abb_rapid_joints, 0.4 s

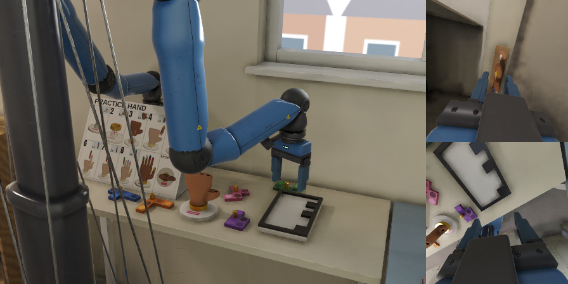R joints 22 -3 110 0 -108 -10, 390 -341 179, 0 0 -100, -21 -98 0, 74. L joints 10 29 53 -4 -82 91, 587 316 102, -1 7 -100, 99 17 0, 38. Torso joints 842. Base. Camera -655 -769 741, 78 50 -37, 54 -84 0
T_ROB_R: MoveAbsJ [21.9,-2.6,110.3,-0.2,-107.7,-9.9], vmax, fine, tool0;
T_ROB_R: g_MoveTo 74.1;
T_ROB_L: MoveAbsJ [9.6,28.8,53.1,-3.9,-81.9,90.9], vmax, fine, tool0;
T_ROB_L: g_MoveTo 37.7;
Set_torso [841.6];
Set_base [0.0,0.0,0.0];

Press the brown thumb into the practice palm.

T_ROB_L: MoveAbsJ [9.5,30.3,49.3,-4.0,-79.5,91.1], vmax, fine, tool0;
Set_base [-0.1,0.0,0.0];
